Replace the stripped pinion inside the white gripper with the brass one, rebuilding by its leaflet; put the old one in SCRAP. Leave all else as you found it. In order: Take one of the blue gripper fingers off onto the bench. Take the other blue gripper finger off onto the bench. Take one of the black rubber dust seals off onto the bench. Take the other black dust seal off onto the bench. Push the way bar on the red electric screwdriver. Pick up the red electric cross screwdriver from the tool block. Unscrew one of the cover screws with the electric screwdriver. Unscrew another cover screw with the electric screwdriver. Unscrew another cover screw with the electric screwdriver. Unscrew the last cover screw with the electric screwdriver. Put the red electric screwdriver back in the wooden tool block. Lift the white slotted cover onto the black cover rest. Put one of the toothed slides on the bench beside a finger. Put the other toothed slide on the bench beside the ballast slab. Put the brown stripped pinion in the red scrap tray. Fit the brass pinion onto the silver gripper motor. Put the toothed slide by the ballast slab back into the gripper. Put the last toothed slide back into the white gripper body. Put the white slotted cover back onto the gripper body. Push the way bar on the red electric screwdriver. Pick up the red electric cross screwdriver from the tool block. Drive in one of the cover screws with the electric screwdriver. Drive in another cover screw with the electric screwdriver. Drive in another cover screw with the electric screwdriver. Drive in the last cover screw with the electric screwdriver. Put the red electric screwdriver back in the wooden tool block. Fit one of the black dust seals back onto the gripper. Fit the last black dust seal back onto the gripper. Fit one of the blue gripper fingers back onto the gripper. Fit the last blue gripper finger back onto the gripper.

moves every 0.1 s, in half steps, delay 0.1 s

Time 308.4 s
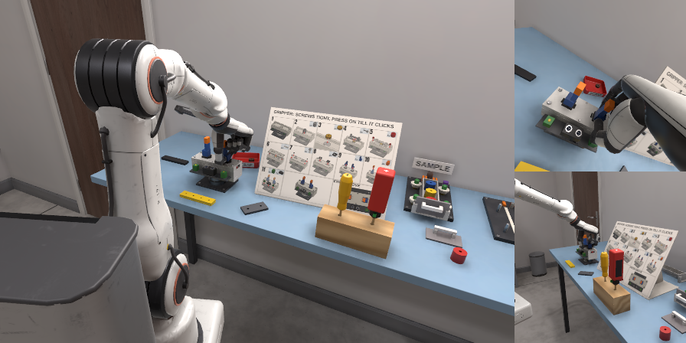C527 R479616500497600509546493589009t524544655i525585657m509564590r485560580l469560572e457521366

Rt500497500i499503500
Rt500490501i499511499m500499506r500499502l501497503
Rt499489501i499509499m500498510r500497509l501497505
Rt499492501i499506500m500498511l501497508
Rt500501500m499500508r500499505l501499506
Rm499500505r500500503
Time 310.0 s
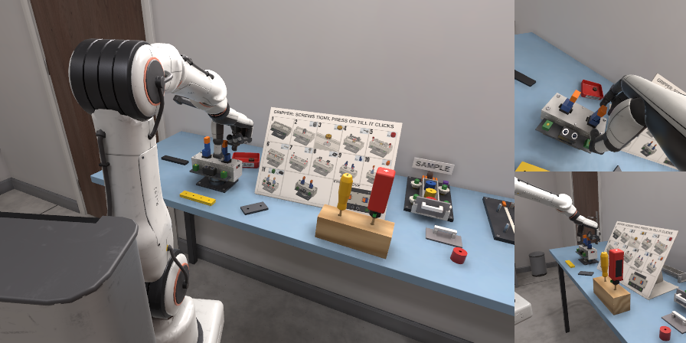C527 R479607500497600509546493589042t520523671i521612675m509562606r486557594l470556584e456521363

R492412483t501500501
R487410468t502500500
R481414452t501499500
R475422439500498500500t499499500
R474444441
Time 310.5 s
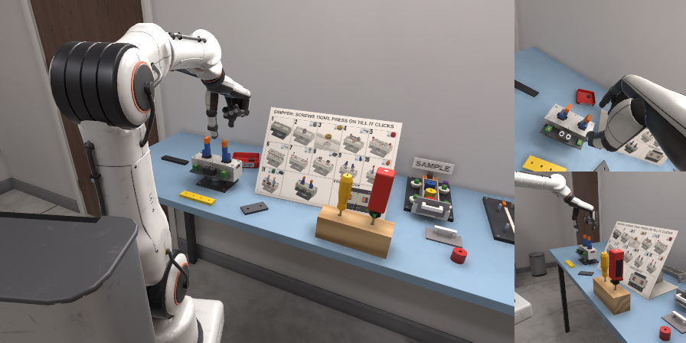C527 R476583494498599510546492588046t523520677i521613678m509562606r486557594l470556584e455521353

R479466451
R487484468
R495496485
R499500497
hold
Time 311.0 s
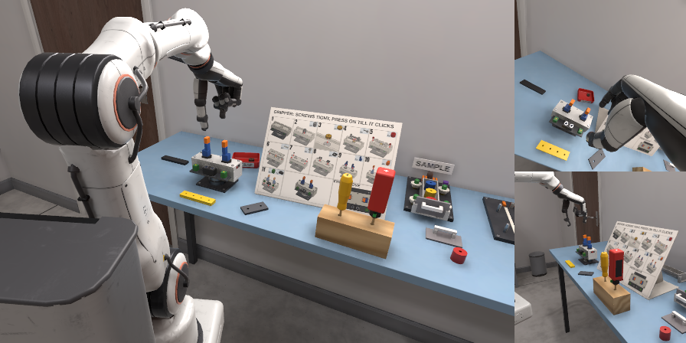C527 R471574483498599510545492589046t521520677i521613678m509562606r486557594l470556584e455523342

hold
hold
hold
hold
hold
